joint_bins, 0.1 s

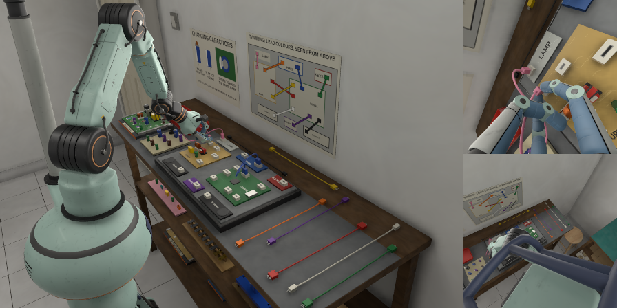R joints -40 38 116 70 -30 144, 491 281 75, 65 -2 -76, -76 0 -65, 18, tips 0 28 99, 12 2 144, -11 2 143. Torso joints 320. Base. Camera -118 -954 758, 43 76 -49, 84 -53 -8

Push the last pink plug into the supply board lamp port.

127 128 127 136 127 120 6 128 128 128 128 128 128 128 128 128 128 128 128 128
